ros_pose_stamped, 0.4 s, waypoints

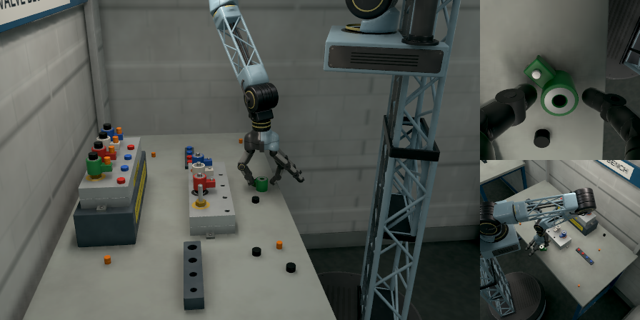R 349 107 40, -4 -1 -100, -98 -19 4, 49, tips 0 -38 176, 30 121 160, 0 35 178, -30 124 157. Base. Camera 123 1445 684, 20 -90 -39, -97 -23 1
pose: {position: {x: 0.3495, y: 0.1074, z: 0.0402}, orientation: {x: 0.771, y: -0.636, z: -0.012, w: 0.018}}
gripper: {position: 0.0492}
thumb: {thumb_x: 0.0000, thumb_y: -0.0376, thumb_z: 0.1760}
index: {index_x: 0.0303, index_y: 0.1211, index_z: 0.1602}
middle: {middle_x: 0.0000, middle_y: 0.0349, middle_z: 0.1780}
ring: {ring_x: -0.0303, ring_y: 0.1242, ring_z: 0.1574}
base: {forward: 0.0000, left: 0.0000, turn_left: 0.000}

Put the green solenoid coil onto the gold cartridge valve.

pose: {position: {x: 0.3494, y: 0.1071, z: 0.0390}, orientation: {x: 0.771, y: -0.636, z: -0.012, w: 0.017}}
gripper: {position: 0.0178}
thumb: {thumb_x: 0.0000, thumb_y: -0.0205, thumb_z: 0.1720}
index: {index_x: 0.0303, index_y: 0.1199, index_z: 0.1609}
middle: {middle_x: 0.0000, middle_y: 0.0124, middle_z: 0.1720}
ring: {ring_x: -0.0303, ring_y: 0.1187, ring_z: 0.1619}
base: {forward: 0.0001, left: 0.0000, turn_left: 0.000}
